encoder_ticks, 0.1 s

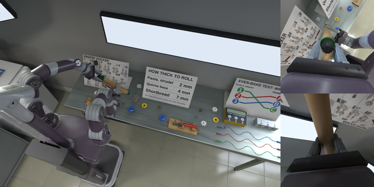R joints -7 20 83 84 -2 -110 -29, 478 -129 247, 96 16 22, -3 88 -47, 44. L joints -25 2 15 101 27 40 115, 429 -51 402, 25 -44 -86, -93 -34 -10, 45. Torso joints 837. Base. Camera -223 -564 1474, 48 16 -86, 28 -96 -2
1967,2271,2997,2999,2024,802,1719,44,1768,2074,2216,3195,2357,2502,3362,45,837,0,0,2048

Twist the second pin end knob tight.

1966,2270,2997,2999,2024,801,1719,33,1765,2085,2194,3207,2349,2498,3721,45,838,0,0,2048
